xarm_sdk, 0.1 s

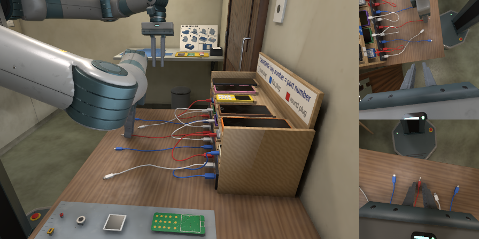R 466 -6 18, -17 4 -98, 24 97 0, 22. L 605 229 209, -5 -20 -98, -96 26 0, 24. Camera 524 -717 416, 16 88 -45, 98 -18 0
right.set_servo_cartesian([466.2, -5.9, 18.0, -179.8, -10.1, 166.0])
right.set_gripper_position(146)
left.set_servo_cartesian([604.8, 229.0, 208.9, -180.0, -12.1, -105.2])
left.set_gripper_position(159)

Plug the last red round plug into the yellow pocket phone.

right.set_servo_cartesian([466.1, -6.0, 16.1, -179.8, -10.1, 166.0])
left.set_servo_cartesian([604.7, 229.0, 209.0, -180.0, -12.0, -105.2])
